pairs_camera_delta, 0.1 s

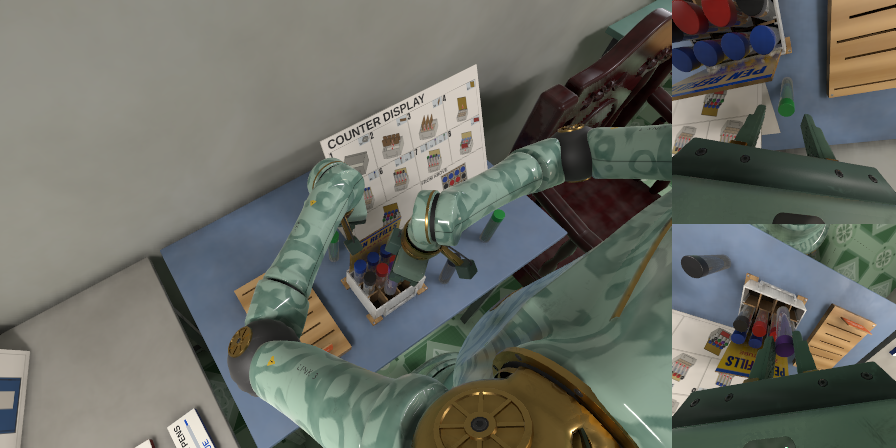R 118 85 774, -14 45 88, -35 81 -47, 24. L -2 12 861, -1 36 93, -99 14 -6, 50. Base. Camera 893, -2 -51 -86

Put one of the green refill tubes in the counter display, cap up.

R: position x=+0 y=-1 z=+1 grip=-24 | L: position x=+0 y=+3 z=+4 rotation rx=+0.1 ry=-0.2 rz=-0.2 | base forward=+0 left=+0 turn_left=+0.0
